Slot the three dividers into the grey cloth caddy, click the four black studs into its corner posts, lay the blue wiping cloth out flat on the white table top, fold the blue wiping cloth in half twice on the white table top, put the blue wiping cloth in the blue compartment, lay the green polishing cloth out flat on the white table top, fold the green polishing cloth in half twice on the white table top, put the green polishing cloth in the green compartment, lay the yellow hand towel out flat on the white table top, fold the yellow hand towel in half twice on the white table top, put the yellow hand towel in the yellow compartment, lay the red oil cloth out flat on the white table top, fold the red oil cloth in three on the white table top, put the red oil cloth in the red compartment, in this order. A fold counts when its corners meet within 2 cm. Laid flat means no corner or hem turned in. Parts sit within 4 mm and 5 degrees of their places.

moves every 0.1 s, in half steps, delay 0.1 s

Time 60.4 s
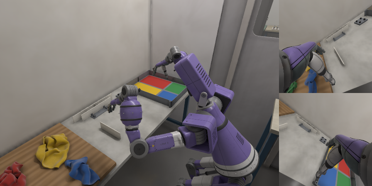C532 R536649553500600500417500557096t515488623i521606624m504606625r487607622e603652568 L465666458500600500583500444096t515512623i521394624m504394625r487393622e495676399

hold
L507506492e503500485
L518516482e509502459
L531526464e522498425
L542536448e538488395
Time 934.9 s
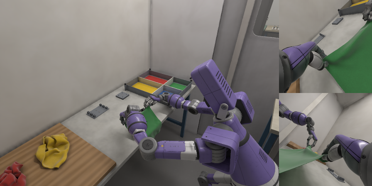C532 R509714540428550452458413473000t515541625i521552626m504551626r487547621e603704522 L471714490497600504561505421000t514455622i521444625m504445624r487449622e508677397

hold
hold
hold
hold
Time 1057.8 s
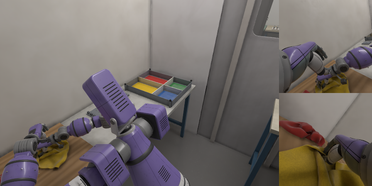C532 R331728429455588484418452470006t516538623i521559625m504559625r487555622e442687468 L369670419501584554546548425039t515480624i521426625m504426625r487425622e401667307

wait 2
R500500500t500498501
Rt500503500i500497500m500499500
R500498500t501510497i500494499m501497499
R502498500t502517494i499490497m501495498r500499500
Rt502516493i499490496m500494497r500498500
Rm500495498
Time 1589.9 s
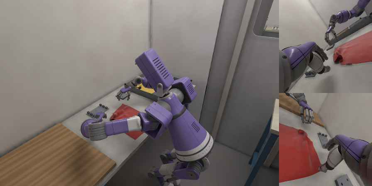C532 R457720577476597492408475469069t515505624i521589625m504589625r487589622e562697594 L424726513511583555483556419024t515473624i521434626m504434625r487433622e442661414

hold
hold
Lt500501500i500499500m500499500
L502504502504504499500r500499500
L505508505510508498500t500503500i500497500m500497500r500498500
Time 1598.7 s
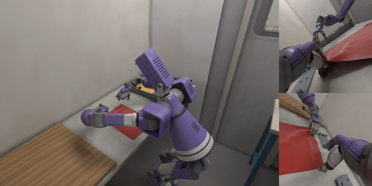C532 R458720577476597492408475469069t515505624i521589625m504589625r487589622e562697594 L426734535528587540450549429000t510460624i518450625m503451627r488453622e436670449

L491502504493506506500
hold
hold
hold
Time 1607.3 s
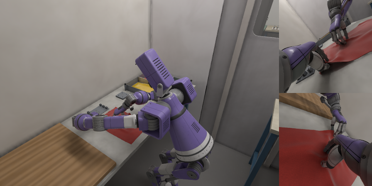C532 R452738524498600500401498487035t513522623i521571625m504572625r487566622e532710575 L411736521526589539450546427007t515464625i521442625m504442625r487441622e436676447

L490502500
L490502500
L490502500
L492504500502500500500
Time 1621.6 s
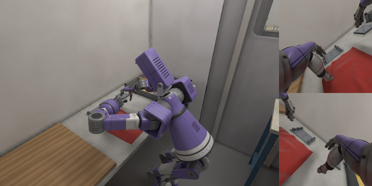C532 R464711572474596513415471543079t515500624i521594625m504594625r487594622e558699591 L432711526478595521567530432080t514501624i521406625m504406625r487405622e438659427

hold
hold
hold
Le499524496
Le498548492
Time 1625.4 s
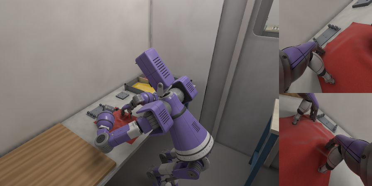C532 R466738539499600501413498550075t514502624i521592625m504592625r487593622e541714576 L422738519497600500570502428096t515511623i521396625m504396625r487395622e444696426

Rt501499500i500501500m500501500r500501500
R502506502t501498500
R503506503t501497500i500502500m500502500r500502500 L500504498
R505506505t501496500i500502500m500503500 L497504495
R508506507t500496500i500502500m500502500 L494504493
R510506506t500495500i500503500m500504500r500503500 L494504491t500499500
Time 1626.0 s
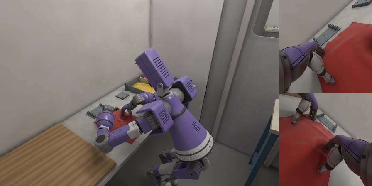C532 R467738539499600501413498550079t516499624i521594625m504594625r487595622e541714576 L422738519498600500570502428096t515511623i521396625m505395625r488395622e444696425

R508506507t499496500 L496504493
R508506507t499495500i500504500m500506500r500504500 L496504493
R508504507t498496500 L494504493t498499500m499501501
R508504507t498495499i500503500m500506500r500503500 L494504493t498498500
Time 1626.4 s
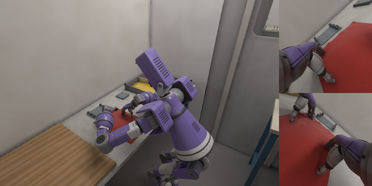C532 R468738540498600501413498550088t517494624i521597625m504598625r487598622e543714577 L421738517498600500570502428096t517510623i521396625m505395625r488395622e444696424

Rt497497499m500503500 L496504493t497497500
R502504502 Lt497495500
hold
Rt496499499m500500501
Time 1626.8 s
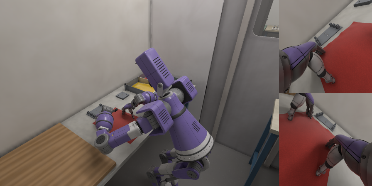C532 R469738541498600501414498550095t517492624i521600625m504602625r487600622e544714577 L420738516498600501570502428096t516507623i521396625m504395626r487395622e444696423

Rm500499500
Lt498498501m499501500
R500502502t497500500 L500500498
R500494502m500499500 L500494498t499498501
R500484502 L500484498t499499500
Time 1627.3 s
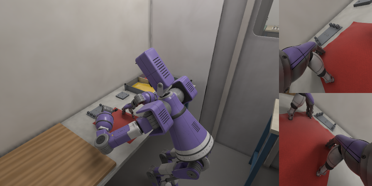C532 R469738541498600501414498550095t515491624i521600625m504602625r487600622e544714578 L420738516498600500570502428095t515506624i521396625m504396626r487395622e444696423

R498472500t499501500m500499500 L500472498t500502500
R498466502t502502500e485480507 L500466498t501505500m501500500
R499462506 L501464504t501505500
R497460523503500503500m500499500 L509462512505500503500t501501500i500501500m501501499r500502500
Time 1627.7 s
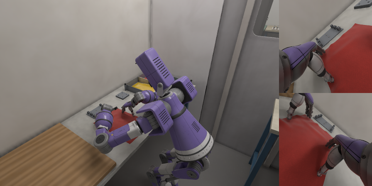C532 R469733542498600501413498550093t513493624i521600625m504601625r487601622e542712578 L420733516498600500570502428096t514508624i521396625m503396626r488395622e444694423

R492458549506498509500 L521458522510498508500
R491456570507498515500i500499500 L530454526511498512500i500503501r500503500
R490454576507498515500 L535454529511498512500t500498501i500501501m500502501e494494520
R488454576507498515500t500501501r500499500 L536456531513498511500t500498501i500503501m500502501r500502500
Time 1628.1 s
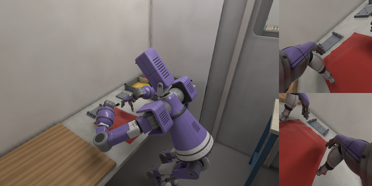C532 R468723551492600505413491549092t515494624i521600625m504600625r487601622e546707583 L424723520492600506570510429096t515509624i521397625m504397625r488397622e443693425

R488454574507500515500 L536456533513500511500t500493502i500505501m500503501
R491456568507500513500 L533460529510500510500t500498500i500502500m500502500r500502500
R494464555507500511500 L528468523508500508500t500497501i500496499m500501500
R498478535506500507500 L517478513505500505500t500491502i500498500m500503500
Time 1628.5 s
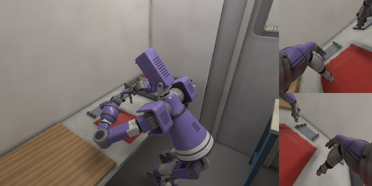C532 R465713568482598510414479547090t515494625i521599625m504600625r487600622e553701589 L431714527484598515569522431086t515504625i521406627m504400626r488399622e441692431

L507490505t500502499i500493498m500501500
R500500502500500502500 Lt500503499i500496499m500499500
L500502500500500500500t500497500i499500500m500501500
R500500500 Lt500503500i500501500m500500499
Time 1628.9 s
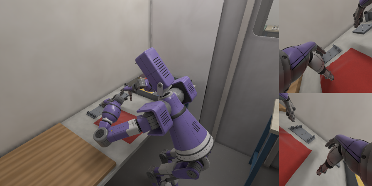C532 R464710572478597512415475547090t515494625i521599625m504600625r487600622e556700590 L433711529481597517569525432087t515503625i521399626m504401626r488400622e441692433

Lt500495501i500504501m500503500
L500500500t500490501i500506501m500504500 B498500500
Lt500486501i500506501 B491502500
B480504499
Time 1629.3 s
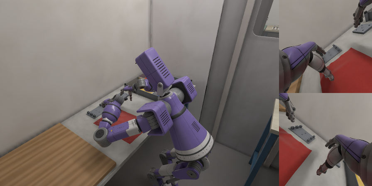C532 R464711572478597512415475547090t515494625i521599625m504600625r487600622e556700590 L433711529481597517569525432080t515499626i521403627m504403625r488400622e441693433

Lt500514498i500494499m500496500 B468506499
Lt500516498i500494498 B457509499
B450510498
B443512498
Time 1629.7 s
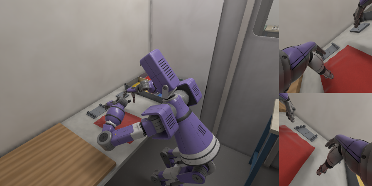C532 R473710563478597512415475547090t515495625i521599625m504600625r487600622e565700581 L442711520482597517569525432084t515501626i521402626m504402626r488400622e450693424

B440512498
B437513498
B436513498
B437513498
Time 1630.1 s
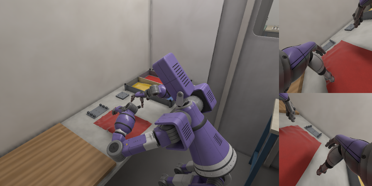C532 R492710544478597512416475548090t515495625i521599625m504600625r487600622e584700561 L461711501482597517568525431089t515505625i521401625m504401625r488400622e468693405

B442512498
B446511498
B453509498
B463507499
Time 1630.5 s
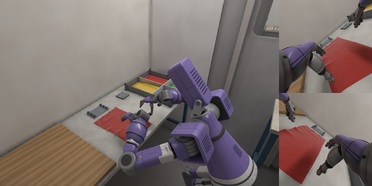C532 R510710524478597512416475548090t515495625i521599625m504600625r487600622e602700541 L479711482482597517568525431089t515505625i521401625m504401625r488400622e485693386

B474505499
B484503499
hold
hold
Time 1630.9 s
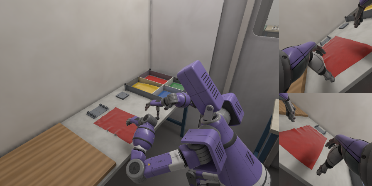C532 R520710515478597513416475548090t515494625i521599625m504600625r487600622e611700532 L488711472482597518568525431089t515505625i521401625m504401625r488400622e494693377

hold
hold
hold
hold
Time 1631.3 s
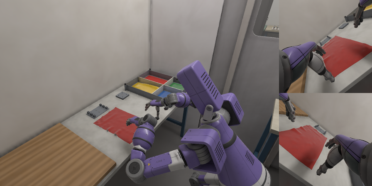C532 R519711515478597512416475548090t515494625i521599625m504600625r487600622e611700532 L488711473482597517568525431089t515505625i521401625m504401625r488400622e494693377

hold
R499516496500500498500t500499500r500501500 L499516496500500498500i500499500m500499500r500499500
R502534489497500497500t500498499i500502500m500501500r500502500 L498532490497500497500t500502499i500498500m500498500r500498500
R502550481497498495500 L496548482495500495500
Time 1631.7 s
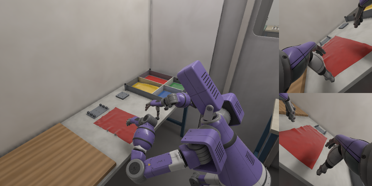C532 R519712515479597512416476548090t515494625i521599625m504600625r487600622e611700531 L488712472482597517568525431089t515505625i521401625m504401625r488400622e494693376

R503562475497498495500t500498499i500502500m500502500r500502500 L495562479495500495500t500503499i500498500m500497500r500498500
R503568477496498493500m500502500 L494566481495500495500
R504568481496498493500t500498500i500501500m500502500r501502500 L494566483494500493500i500499500r500498500
R505564485497498495500i500501500 L494562483495500495500t500501500i500499500m500499500
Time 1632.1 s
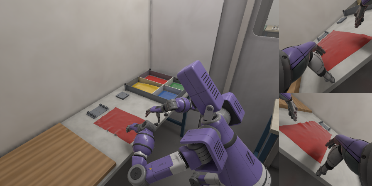C532 R520725510483598509414481548095t515492624i521602625m504602625r487602622e613706529 L487725468486598513569519430095t515508624i521398625m504398626r488398622e496697371

R505558487497498495500m500501500e510516492 L497554484497502495500t500501500e508506480
R502538491 L498538490
R502524498 L497526495
R502516502 L500518498
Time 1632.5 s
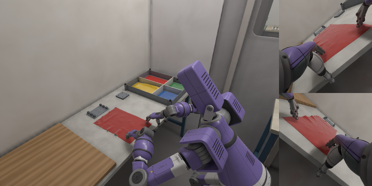C532 R521736507487599507413485547096t515491624i521603625m504603625r488604622e615710526 L486736465490599511569515429096t515510624i521397625m504397626r488397622e498699367

R502514502 L500514500
R500512500 L500514500
R498510500 L500510500
L500506500
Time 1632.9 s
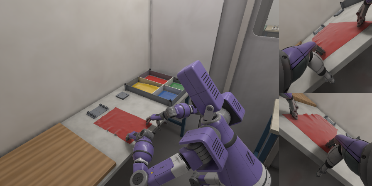C532 R521740507487599507413485547096t515491624i521603625m504603625r488604622e616711526 L486740465490599511569515429096t515510624i521397625m504397625r488397622e499701366

L500506500498500500500
hold
Lm499501500
R502502500 L502504500
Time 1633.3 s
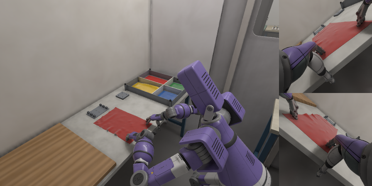C532 R521740507486599507413484547096t515491624i521603625m504604625r488604622e616712526 L486740465489599511568516429096t515510624i521397625m504396625r488397622e499701366

R503502497 L505504497
R507502494m500499501 L509504494
R511500493 L516504488m500502501
R514500491 L523504485
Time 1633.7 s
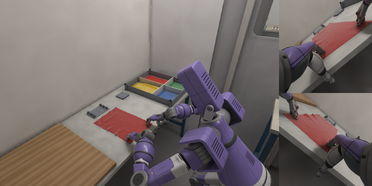C532 R522740506486599507413485547096t515491624i521603625m504605625r488604622e616712526 L487740464489599511568516429096t515510624i521396625m504395625r488397622e499701366

R516500488 L523504483m500503501
R516502488m500498500 L523504483i500501500
R516502488m500498500 L521504483m500504501
R514502489 L521504485
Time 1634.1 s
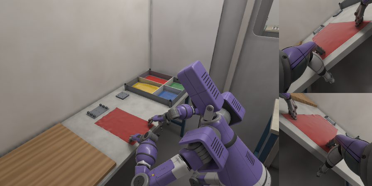C532 R526740504486599507413485547096t515491624i521603625m504604625r488604622e618712525 L492740460489599511568516429096t515510624i521397625m504395625r488397622e500701363

R510502492m500498500 L518504488m501504501
R507502494 L514506491m501505501
R503502497m500498500 L509506494
hold
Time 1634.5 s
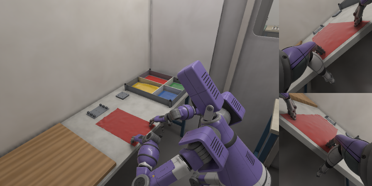C532 R528740502486599507413485547096t515491624i521603625m504604625r488604622e620713525 L495740458488599511568516429096t515510624i521397625m504395625r488397622e501702361

Rm500498501
Lm500506501
R500500500 L502502498
R500486500 L502488498
R498468502e488484511 L502472498m500506501e489482505
R498458502m500500499 L500458500m500501500
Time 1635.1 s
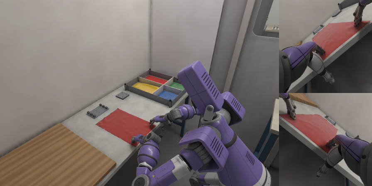C532 R528739502487599507413485547096t515491624i521603625m504602626r488604622e620712525 L496739458489599511569515429096t515510624i521397625m504399626r488397622e501701361

R500462502m500501499 L498460500m500497499
R500476500 L498474502m500496499
R500492500m500501500
Lm500498500
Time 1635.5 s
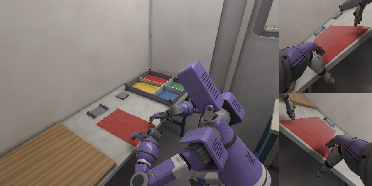C532 R528732503487599507413485547096t515491624i521603625m504603625r488604622e617709527 L496732458489599510569515429096t515510624i521397625m504398625r488397622e499698362

hold
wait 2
R498500500
L498500502
hold
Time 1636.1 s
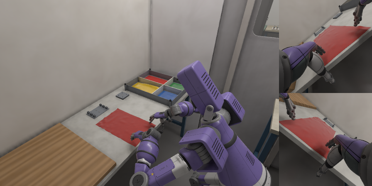C532 R528731503487599507413485547096t515491624i521603625m504603625r488604622e617709527 L496732458489599510569515429096t515510624i521397625m504397625r488397622e499698362

hold
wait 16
R500506500 L500506500
R500514500 L500516502
R500522500 L500524502
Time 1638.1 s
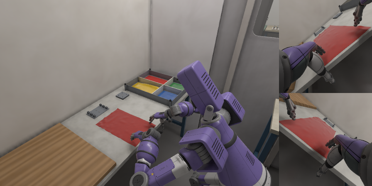C532 R528732503487599507413485547096t515491624i521603625m504603625r488604622e617710527 L495733458489599510569515429096t515510624i521397625m504397625r488397622e499698362

R500528502 L500528502
R502532502 L500530502
R504528499 L502530500
R511520493 L507520494
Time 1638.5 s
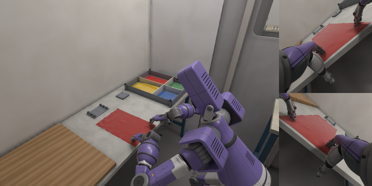C532 R528738503487599507413485547096t515491624i521603625m504603625r488604622e619712526 L496739459490599510569515429096t515510624i521397625m504397625r488397622e500701362

R518510490 L516508488
R522506487 L521504485
R521504485 L521502485m500503500
R519504483e508498500 L521502483
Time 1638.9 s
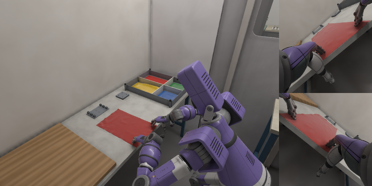C532 R532740501486599507413484547096t515491624i521603625m504605625r488604622e622713525 L499740457489599511568516429096t515510624i521396625m504394625r488397622e502702360

R519504483 L521502483m500503501
R516504488m500498501 L517502486m500503501
R513504493m500497501 L512504489
Lm500504501
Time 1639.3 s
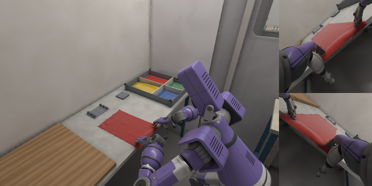C532 R535740498486599507413484547096t515491624i521604625m504605625r488604622e624713525 L503740454489599511568516429096t515510624i521397625m504395625r488397622e503702358

hold
Rm500496501
Ri499499500
Rm500495501 Lm500505501
R500502500 L502502500
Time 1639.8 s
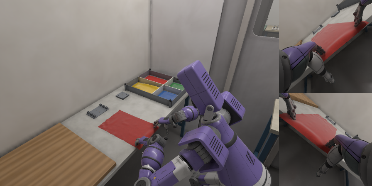C532 R536740498486599508413484547096t515491624i521602625m504605625r488604622e625713525 L503740453489599511568516429096t515510624i521397625m504395625r488397622e503702357

R500494498 L500492502
R498488498500500500500t500501500i500503499m500499500r500498500 L501484504500500500500t500499501i500501501m500506501r500501500
R497486503504500509500i501502499m500500499r500499500 L497484505508500507500m500502500
R497490505510500518500t500502500i501502499m500499499r500498500 L492492502516500515500t500497501i500502501m500499500r500502500e506498482
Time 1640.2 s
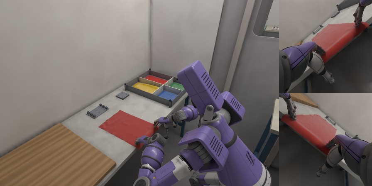C532 R535738497485598508413483547094t515492624i520600626m504601626r488603622e624713525 L503738454488599512568517429095t515510624i521397625m504401626r488397622e502702358

R497502507513500524500t500505501m500499500r500495500 L492504500521500520500t500493502i500505501m500499499r500507500
R497510507514500528500t500510502i500501500m500498500 L491510498523500521500t500498500i500503500m500500499r500502500
R500512508517502529500t500501500i500502499r500499500 L492512500526500523500t500498500i500501500r500501500
R500514508517500529500t500503501i500504499m500498500r499500500e540508487 L492512500524500523500t500492501i500502501m500503500r500500499
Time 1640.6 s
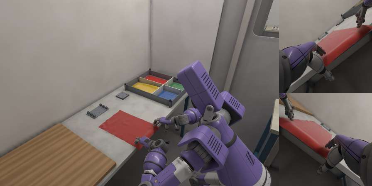C532 R534739499467593518419462544086t515498625i521598627m504600625r488598622e631715524 L501738454474593527564538433088t515504625i521402626m504400625r488401622e505703353

R498514509517500529500t500497499m500498500 L494514501524500523500t500501500i500500499m500501500r500501500
R497514507517500531500t500501499i500502498m500497500r500497500 L492514502526500523500t500497500i500503500m500502500r500503500
R497512505515500531500i500500499 L494512501526500523500t500503499i500498499m500502500r500502500
R497510505515500529500t500503499i500497499m500496500r500496500 L494512501524500523500t500499499i500503499m500505500r500504500e521522493
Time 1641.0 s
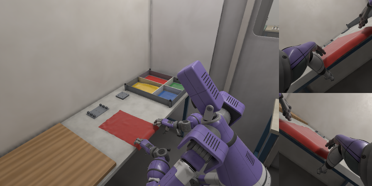C532 R533741501447580529430440538085t515498625i521599626m504597625r487597622e639718520 L498741455458580543556560443084t515502625i521403626m504402625r488403622e511707348

R497510505517500529500t500502500i500496500 L497512503524500523500t500499499m500504500
R495512503517500529500t500504500i500495500m500495500r500496500e512516479 L498514502524500523500t500497500i500504500m500505500r500504500
R494512501517500529500i500495500 L498512502524498523500t500496500i500504500r500503500
R494512501517500531500t500505500i500498500m500499500r500495500 L497512505526500525500t500496500m500502500r500505500
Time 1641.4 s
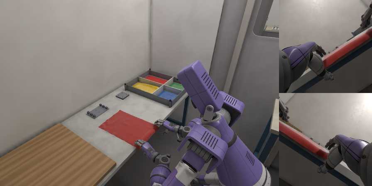C532 R532742503432562538445422530077t515501624i521594625m504592625r487593622e643721516 L497743456446563556544578455078t515500625i521406625m504408625r488407622e516712346

R494510501517500529500t501512501i500494501m500497500 L495508507526500525500t500499500m500502500r500502500
R494508501514500528500t500503500i500495500m500496500r500497500 L496508509523500521500t500496500i500504500m500504500r500503500
R489508507512500524500t500504500i500497500m500498500 L492506510518500516500m500502500r500502500
R486506509510500516500t500509500i500495500m500496500 L489502513511500512500t500489500i500507500m500503500
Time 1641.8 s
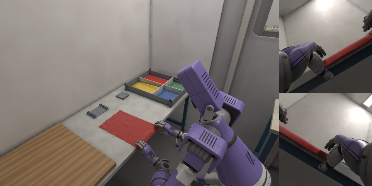C532 R530744503420542543463409520065t515509625i521588626m504589625r487589622e643726511 L496744458437542565530591470070t515496625i521411625m504411625r488411622e521719349

R484502510t500499500i501500500m500499500 L487500513506500507500t500501500i500501500m500501500
R486500511t500496500 L486498509t500494500i500504500m500503500
Ri500501500 Lt500503500i500498500m499500500
Lm500499500
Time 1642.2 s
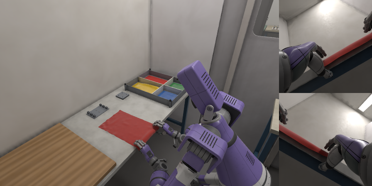C532 R527744505418536545468407517064t515508625i522587626m504587625r487589622e640727510 L493744460435537567525593474061t515491625i521415625m504413625r488412622e521721353

L500500500m500499500
R500500500
R500500500500500502500t500503500i500498500m500497500r500497500 Lt500498500i500504500m500503500r500503500
R502498498501500504500t500504500i500497500m500496500r500496500 L502498500503500503500t500498500i500502500m500501500r500505500
R503494497503500505500t500507500i500494500m500493500r500493500 L503496497505500505500t500493500i500505500m500502500r500506500
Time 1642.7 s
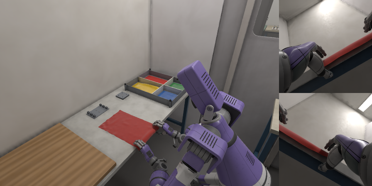C532 R527744505418536545468407517065t515507625i521587626m504587625r488588622e639727510 L493744460435537567526593474064t515493625i521414625m504413625r488412622e521721353

R505492497506500509500t500510500i500490500m500490500r500489500 L505494495508500507500t500497500i500504500m500505500
R507492494506500509500t500504500i500499500m500499500r500495500 L507492494508500508500t500493500i500508500m500510500r500505500
R507490494503500505500t500499500i500499500m500499500 L507492494505500505500t500492500i500505500m500511500r500505500
R507490496t500503500i500496500m500495500r500496500 L507490494t500491500i500505500m500505500r500505500e495494497
